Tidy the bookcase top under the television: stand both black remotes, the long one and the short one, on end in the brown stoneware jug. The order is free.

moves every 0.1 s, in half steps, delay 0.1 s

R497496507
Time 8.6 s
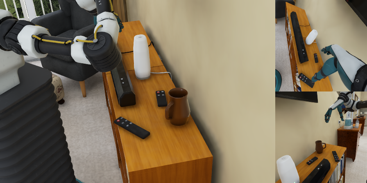C532 R453638582500600500556500583096t515488623i521606624m504606625r487607622l472604602e460611489

Rm500498500
Ri498500500m500481499r500489501l500498501
Ri496500500m500456485r500458494l502476507
Ri495500500m502444462r502436467l506446496
Rm502457456r503448447l507438468
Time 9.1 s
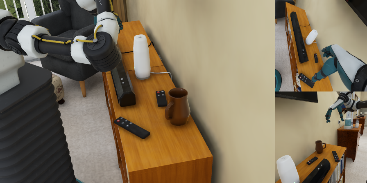C532 R453638582500600500556500583081t515488623i518606624m504563611r488564615l474579609e459611489

Ri498500500m502481468r502477454l504461454
Rr501496475l502488462
Rm500499494r500500493
Rm500500495r500500498l501500495
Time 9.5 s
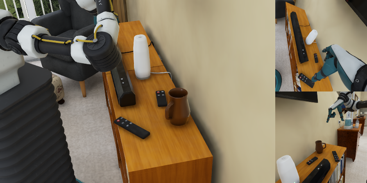C532 R453638582500600500556500583072t515488623i516605624m506544578r490540568l479539562e459611489

R495496507r500500498l500500498
R492498510501500504500
R485500517504502511500l500500499e500506500
R480504524510504518500e500500502
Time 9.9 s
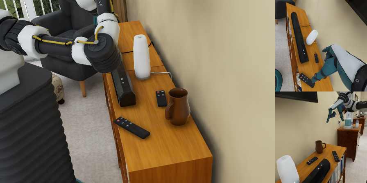C532 R452638583498600501556500583072t515488623i516605624m506544574r490540566l478539560e460613490

R473504530513506526500e501504504
R465508538515508534500e503524504
R460504543519512541500e504528509
R455502548521514551500
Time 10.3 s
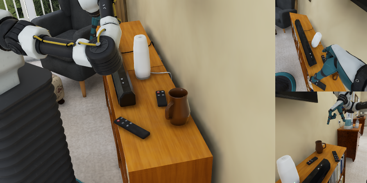C532 R446640589479597511560504580072t515488623i516605624m506544574r490540566l478539560e460615490

R453500552522518559500
R454494556524522567500
R457488558524526577500
R465482558521530585500
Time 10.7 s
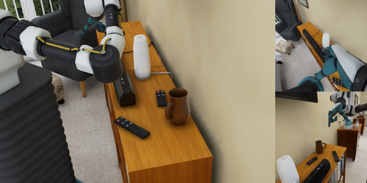C532 R435639600439572533565523572072t515488623i516605624m506544574r490540566l478539560e461626493

R475478556521536594500
R493474556518540600500
R513474553516544609500
R536480548513548616500
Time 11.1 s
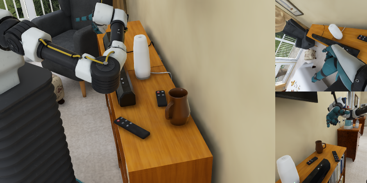C532 R432633610420522556558554562072t515488623i516605624m506544574r490540566l478539560e459634494

R561494541510550620500
R584512530507554627500
R606536517507558633500
R621564502505560634500
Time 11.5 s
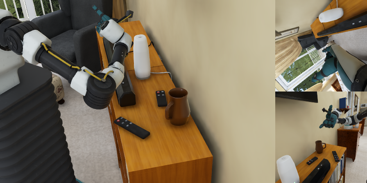C532 R447631618455459579516584552072t515488623i516605624m506544574r490540566l478539560e452649493

R631596482505564636500
R631630459505568636500
R621662435507572635500
R604686410508574631500
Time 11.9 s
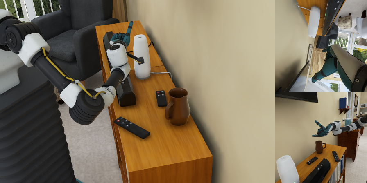C532 R477652613541454579462570560072t515488623i516605624m506544574r490540566l478539560e440661488

R580698390509580625500
R554680383510580608500
R530632396513576583500
R517586413515570564500
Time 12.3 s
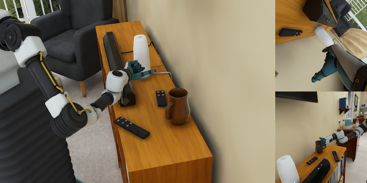C532 R496695586593513533465527590072t515488623i516605624m506544574r490540566l478539560e422671481

R507556425518566549500
R502542428519564541500
R494538432517562535500
R489532435517558531500
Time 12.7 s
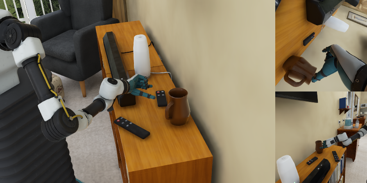C532 R496707569591542494503509600072t515488623i516605624m506544574r490540566l478539560e416673479

R483530438516554527500
R482526440515552524500
R479524445512548520500
R478520451511544516500
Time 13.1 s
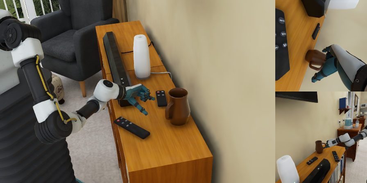C532 R493714556576558471534502594072t515488623i516605624m506544574r490540566l478539560e412674479

R477518456511540514500
R480516461509536513500
R481512467506530509500
R483508475506526507500
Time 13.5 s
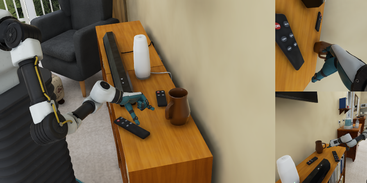C532 R487719545559568456560500580072t515488623i516605624m506544574r490540566l478539560e407675478

R486506480503520505500
R489504488503514504500
R494500493500508502500
R498498498
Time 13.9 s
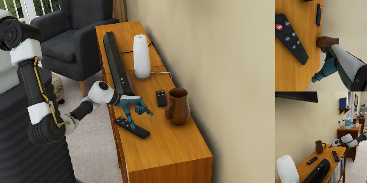C532 R485721542552571452568500573072t515488623i516605624m506544574r490540566l478539560e406675478

hold
hold
hold
hold
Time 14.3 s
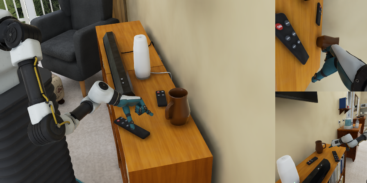C532 R485721542551571452568500573072t515488623i516605624m506544574r490540566l478539560e406675478

R499496504
hold
R499496504
hold
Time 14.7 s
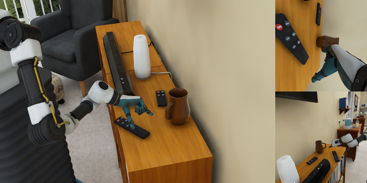C532 R485720542552571452568500573072t515488623i516605624m506544574r490540566l478539560e406676478

hold
R498500502t500501500i500499500
R498502502t500503501i500497501
R498506502t500504501i500496501m500500499
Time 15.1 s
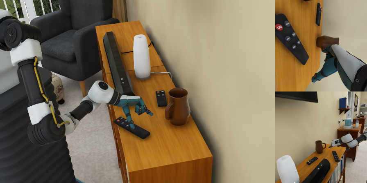C532 R485721542551571452568500573071t515489623i516604624m506544574r490540566l478539560e406676479

R500508502t500504501i500495501m501500500
R500512502t500504501i499497501
R500514502502500500500t500505500i499496500
R498516500t500505501i500494501
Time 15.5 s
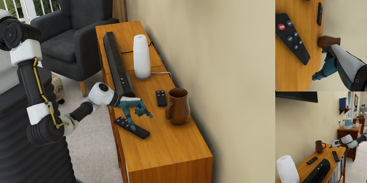C532 R485723542552571452568500573064t515493624i515600625m507544574r490540566l478539560e404677479

R498518500t500504500i500496500m499500500
R498520502t500501500
R500520502t500505501i500496501m500500499r500500499l501500499
R500522502t500503500i500496500m500500501r500501500l501500500
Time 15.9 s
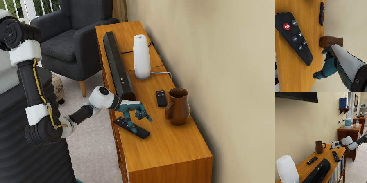C532 R485728542552571452568500573056t515498625i515595626m506544574r490540566l479539560e402679481

R498524502500502500500m500500501
R498526502i500499499m500500501r500500501
R500526502t500507499i500498499
R500530502t500503500i500497500
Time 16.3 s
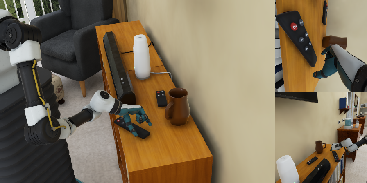C532 R485733542551571452569500572050t515502625i515591625m506544575r490540566l479539560e399681484

R500530502t500503500i500495500
R498522502i500498500m500500499
R498512502t500505500i500495500m500500498r500500498l500500499
R500504502t500503500i500496500m500500499r500500499l499500500
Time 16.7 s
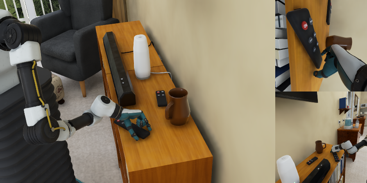C532 R485738542551571452569500572045t515505625i515587625m506544574r490540566l479539560e398683486

R500502502i500495500l499500500
Rt500503500i500495500m500500501r500500501l500500501
Ri500495500l501500500
Ri500495500
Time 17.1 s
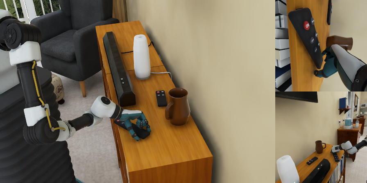C532 R485739542551571452569500572039t515508625i515581625m506544574r490540566l478539560e398683486

Rt501503500i500495500
Rt501503500i500495500
Rt501504500i500495500
Rt501504500i500495500
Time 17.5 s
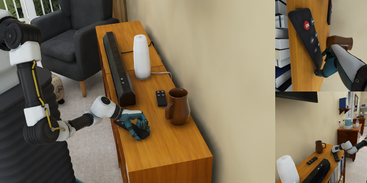C532 R485739542551571452569500572033t514511625i515575626m506544574r490540566l479539560e398683486

Rt501504500i500495500
Rt501505500i500499500
R498490502497500496500i501496499
R498474502495500495500t501508499i501491498m500500497r500500497l500500498
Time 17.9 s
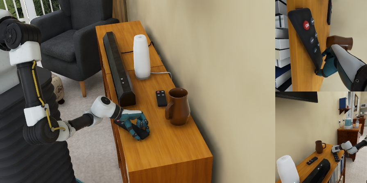C532 R485739542551571452569500572030t515513625i515574626m506544574r490540566l479539560e398683486

R498448502490498490500t500508499i501489498
R496420503482498483500m500500497r500500497l501500497
R497402505477500478500i501492499m500500497r500500497
R497394505477500478500m500500497r500500497l501501497
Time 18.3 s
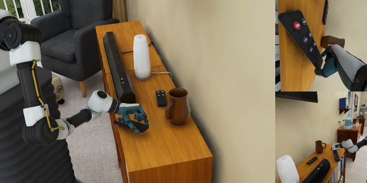C532 R485727542558562446568500573029t515513624i515572625m506544571r490540563l479539557e397682485

R497392507477500478500m500500497r500500497
R497392505479500478500m500500497r500500497l500500498
R499392504482502479500m500500497r500501498l500500498
R501388506485502485500
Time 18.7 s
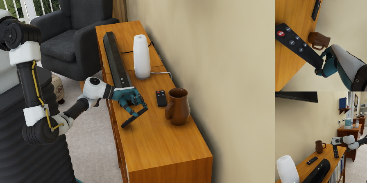C532 R485702542566542438568500573029t515514624i516572625m506544567r490540559l479540554e398682485

R504390509490504490500t500507500i500493499m500501498l500501499
R508390511494508493500r499501499
R515390515495514495500
R521396522495520497500t500507499r499501499
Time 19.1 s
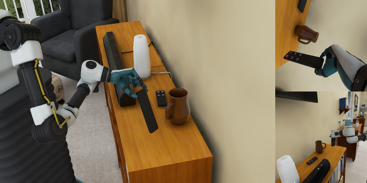C532 R487680543565535432572500569030t515513625i515572626m506545565r490541558l479541553e408683490

R528408527496524499500
R535418530498524498500
R542430534497524496500
R548440537495524497500
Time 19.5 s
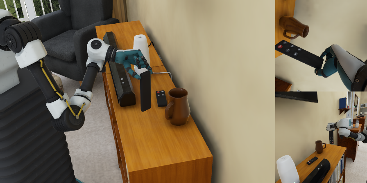C532 R493663548553533422583500556030t515513624i515572626m506545565r490542558l479541553e419688514

R555450540495526497500
R558460543495526497500
R560470545495524497500
R560480543495520497500
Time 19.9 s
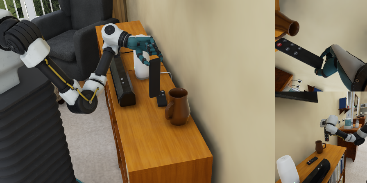C532 R503656555540530413591500542030t515513624i515572626m506545565r490542558l479541553e427686532

R557486539497518496500
R552492536498518498500
R550494535498516498500
R546496534498514498500
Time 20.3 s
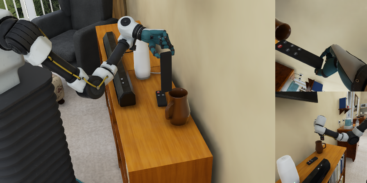C532 R516654564526527407596500528030t515513624i515572626m506545565r490542558l479541553e435677551

R540496529498512498500
R533498522498510498500
R524498516500508498500
R515498511t498507500
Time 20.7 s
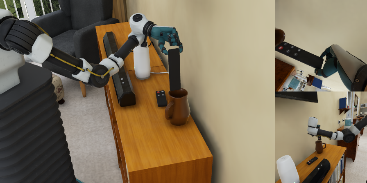C532 R523654568520526405598500520030t515513624i515572626m506545565r490542558l479541553e438672558

R507496507500502500500
hold
hold
hold
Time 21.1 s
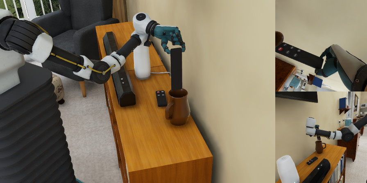C532 R524655570518526405598500519030t514513625i515572626m506545565r490542558l479541553e440669561

hold
hold
R495494497
hold
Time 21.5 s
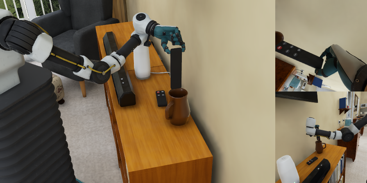C532 R524655569518526405598500519030t514513625i515572626m506545565r490542558l479541553e439669561

hold
hold
R497498505500502498500
R500504510t500507499
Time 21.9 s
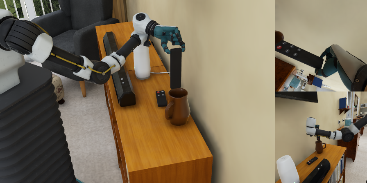C532 R524655569518525405598500518030t514513625i515572626m506545565r490542558l479541553e439669561

R501518516500502498500
R503532516502502498500
R501550506506502501500
R501562496513502502500
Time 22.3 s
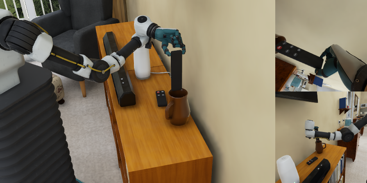C532 R525661572517527405599499517030t513513624i515572626m506545565r490542558l479541553e439669563

R500574488517500503500
R499578486519500502500t504507500
R498584490517500503500
R497586496513500504500
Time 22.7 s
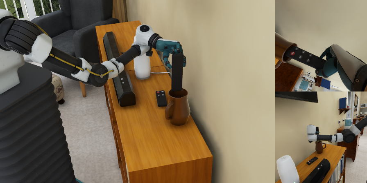C532 R526675570516536408599498516030t512513624i514572625m506545565r490542558l479541553e437672560

R496580503
R497566505504498501500
R496552503
R496536501t503509499i501492499
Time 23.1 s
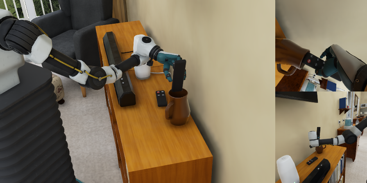C532 R526690571516541410599499517025t514517624i515568625m506545565r490542558l479541553e435674559

R496518499t501506499i501495499
R496510499
Rt500499500i500502500m500500502r500500502l500500501
R498498500t499492501i499513502m500499505r501498503l501499504
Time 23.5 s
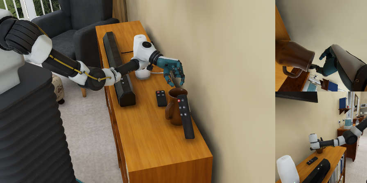C532 R525695571516541410599499517015t516523623i516563624m506545565r490541558l478541553e434675558

Rt499487501i499519502m500499508r500499506l500499503
Ri499516501m500500504
Rm500500505r500500504l500500502
hold
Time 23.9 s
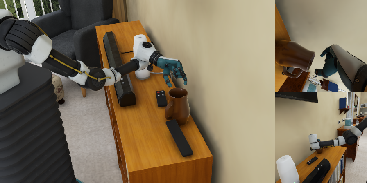C532 R526695571516541410599499517036t515512625i515581626m506544571r490540564l478540556e434675559

Rr500500502
Rl500500502
hold
hold
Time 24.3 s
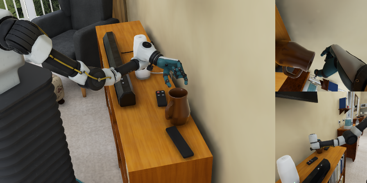C532 R526695571516541410599499517038t515510624i515583626m506544574r490540566l478540559e434675559

R498496488502500502500
R498496472504500501500t500499500i500501500
R499498445509498502500
R499502423511496504500
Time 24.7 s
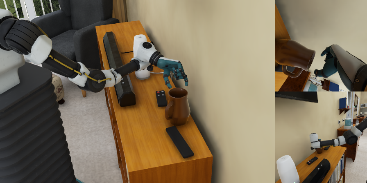C532 R526696567516543411599499517038t515510624i515583626m506544574r490540566l478540559e434676556

R499508406513494504500
R500514398515494503500i500501500
R499520394515494503500
R499524396515494503500
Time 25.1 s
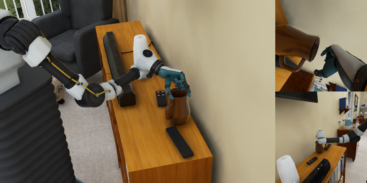C532 R526699548518552416598500521039t515510624i515584626m506544574r490540566l478540559e434681535

R500532398515494503500
R500538398515494503500t500499500
R501544402515494503500
R500550408515494503500i500501500
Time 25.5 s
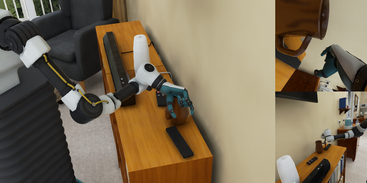C532 R527707528521560423597500526040t515509625i515584626m506544574r490540566l478540559e435676507

R501560414515494505500
R501564424515494505500
R499552445513496504500
R497538466509496502500l501499500
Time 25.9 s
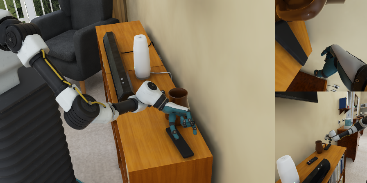C532 R528721510522569431595500530041t515509625i515585626m506544574r490540566l478540559e435664485

R499516486
R499504496
hold
hold
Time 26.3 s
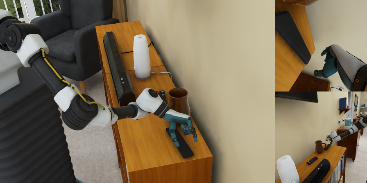C532 R528724508522571433595500531041t515509625i515585626m506544574r490540566l479539559e435663484

hold
hold
R499498504
R501498504
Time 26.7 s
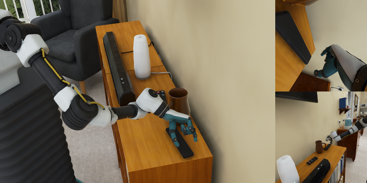C532 R528724508522571433595500531041t515509625i515585626m506544574r490540566l479539559e435663484

hold
hold
hold
R498508502t500499500i500501500
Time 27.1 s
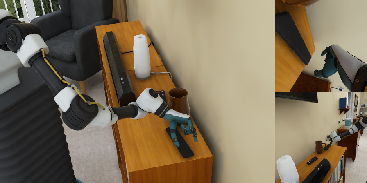C532 R528724509522571433595500531041t515509625i515585626m506544574r490540566l479539559e435664484

R498524502t500501500
R498542500t500499500
R498552502
R498550502
